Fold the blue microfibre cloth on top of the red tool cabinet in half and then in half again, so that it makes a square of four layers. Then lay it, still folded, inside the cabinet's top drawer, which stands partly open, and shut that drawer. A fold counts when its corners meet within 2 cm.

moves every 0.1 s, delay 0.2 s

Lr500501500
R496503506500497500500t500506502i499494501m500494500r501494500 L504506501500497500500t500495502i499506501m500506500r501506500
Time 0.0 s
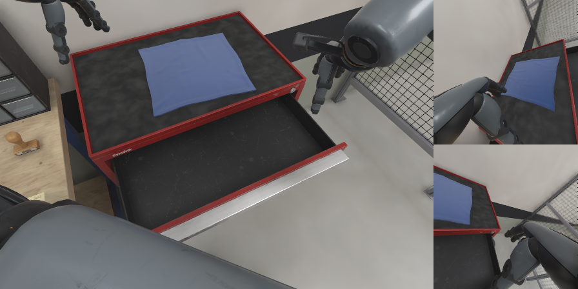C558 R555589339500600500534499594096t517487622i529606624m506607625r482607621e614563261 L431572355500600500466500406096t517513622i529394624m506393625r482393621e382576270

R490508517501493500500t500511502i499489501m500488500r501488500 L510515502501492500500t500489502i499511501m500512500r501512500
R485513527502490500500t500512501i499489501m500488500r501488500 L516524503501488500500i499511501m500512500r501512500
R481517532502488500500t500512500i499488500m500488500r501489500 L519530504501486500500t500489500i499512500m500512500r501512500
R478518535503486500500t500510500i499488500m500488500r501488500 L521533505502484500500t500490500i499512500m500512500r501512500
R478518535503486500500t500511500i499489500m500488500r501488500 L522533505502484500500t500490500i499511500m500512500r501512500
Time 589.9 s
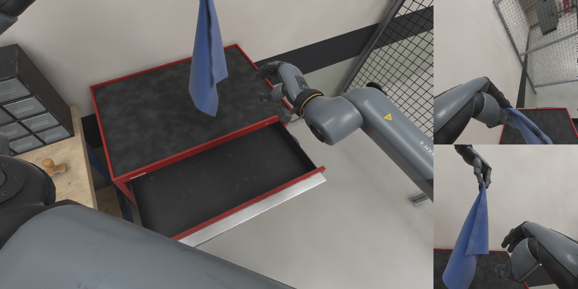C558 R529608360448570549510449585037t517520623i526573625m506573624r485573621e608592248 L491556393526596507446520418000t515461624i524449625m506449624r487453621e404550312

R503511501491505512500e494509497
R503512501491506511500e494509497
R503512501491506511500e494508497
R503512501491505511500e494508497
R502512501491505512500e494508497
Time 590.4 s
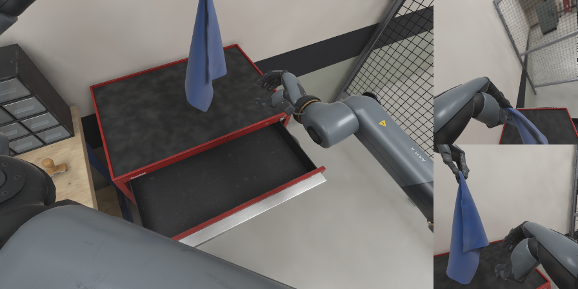C558 R530615361438565543528468590037t517520623i526573625m506573624r485573621e605597246 L491556393526596507446520418000t515461624i524449625m506449624r487453621e403550312

R503512501491505512500
R503512500492505511500
R502511500492505510500
R501507500495503506500
hold
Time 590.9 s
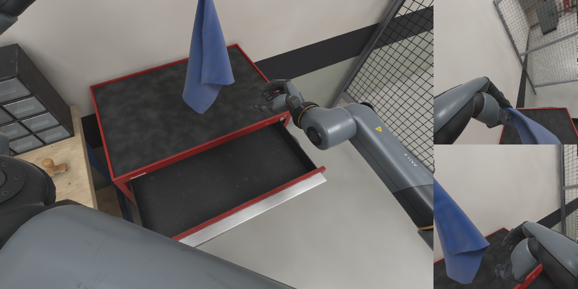C558 R531621361428558539541491591037t517520623i526573625m506573624r485573621e602601245 L491556393526596507446520418000t515461624i524449625m506449624r487453621e404550312

hold
R500499500500500500500
hold
hold
hold
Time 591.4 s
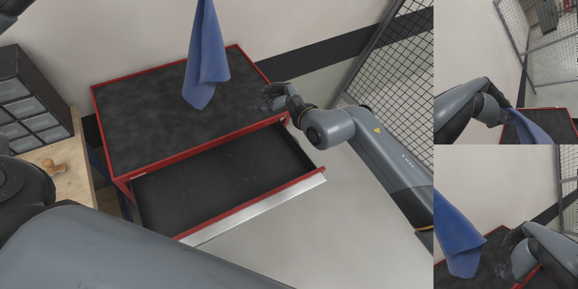C558 R532622361427556538543495590037t517520623i526573625m506573624r485573621e602602244 L491556393526596507446520418000t515461624i524449625m506449624r487453621e404550312

hold
hold
hold
hold
hold
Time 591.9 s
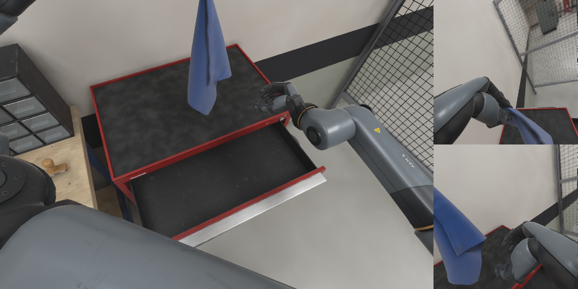C558 R532622361427556538543495590037t517520623i526573625m506573624r485573621e602602244 L491556393526596507446520418000t515461624i524449625m506449624r487453621e404550312

hold
hold
hold
hold
hold
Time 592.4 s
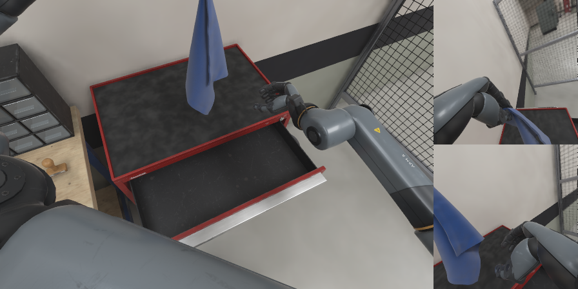C558 R532622361427556538543495590037t517520623i526573625m506573624r485573621e602602244 L491556393526596507446520418000t515461624i524449625m506449624r487453621e404550312

hold
hold
hold
hold
hold
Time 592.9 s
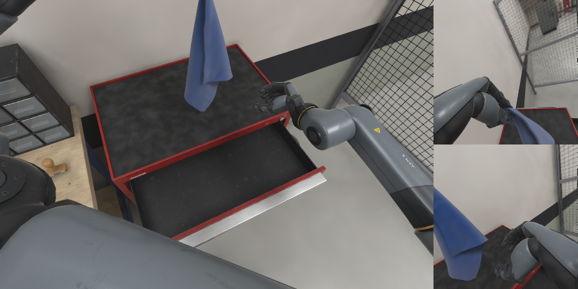C558 R532622361427556538543495590037t517520623i526573625m506573624r485573621e602602244 L491556393526596507446520418000t515461624i524449625m506449624r487453621e404550312

hold
hold
hold
hold
hold
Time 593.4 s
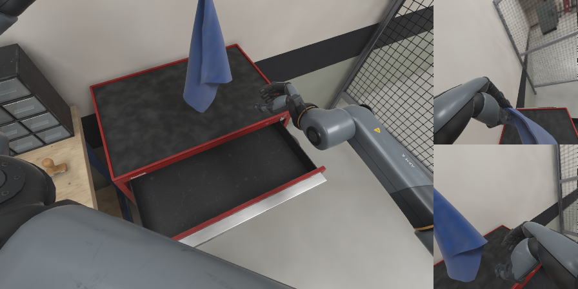C558 R532622361427556538543495590037t517520623i526573625m506573624r485573621e602602244 L491556393526596507446520418000t515461624i524449625m506449624r487453621e404550312

hold
hold
hold
hold
hold
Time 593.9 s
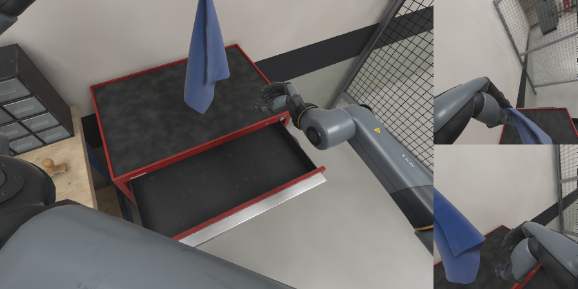C558 R532622361427556538543495590037t517520623i526573625m506573624r485573621e602602244 L491556393526596507446520418000t515461624i524449625m506449624r487453621e404550312

hold
hold
hold
hold
hold
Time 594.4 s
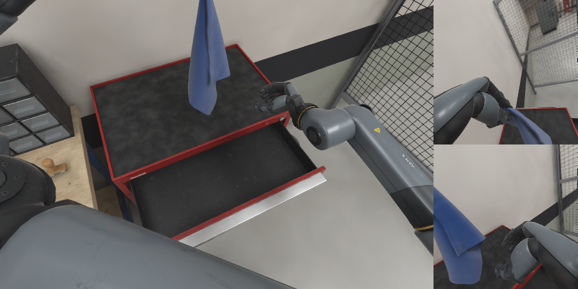C558 R532622361427556538543495590037t517520623i526573625m506573624r485573621e602602244 L491556393526596507446520418000t515461624i524449625m506449624r487453621e404550312

hold
hold
hold
hold
hold
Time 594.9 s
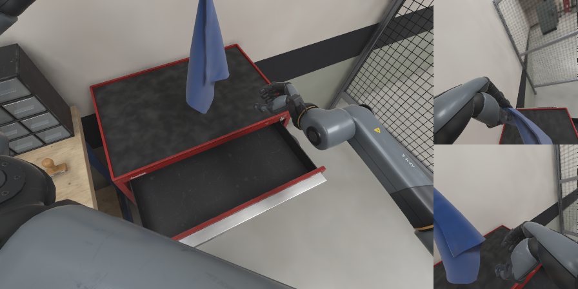C558 R532622361427556538543495590037t517520623i526573625m506573624r485573621e602602244 L491556393526596507446520418000t515461624i524449625m506449624r487453621e404550312

hold
hold
hold
hold
hold
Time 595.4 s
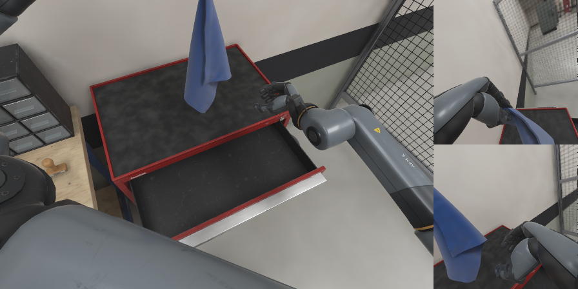C558 R532622361427556538543495590037t517520623i526573625m506573624r485573621e602602244 L491556393526596507446520418000t515461624i524449625m506449624r487453621e404550312

hold
hold
hold
hold
hold
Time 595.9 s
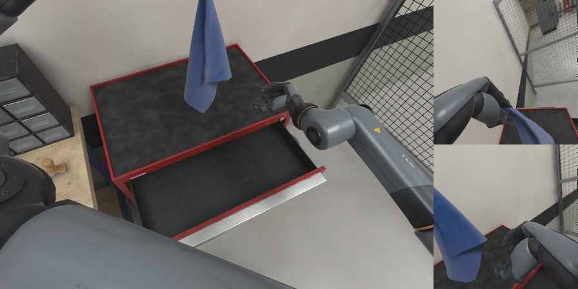C558 R532622361427556538543495590037t517520623i526573625m506573624r485573621e602602244 L491556393526596507446520418000t515461624i524449625m506449624r487453621e404550312

hold
hold
hold
hold
hold
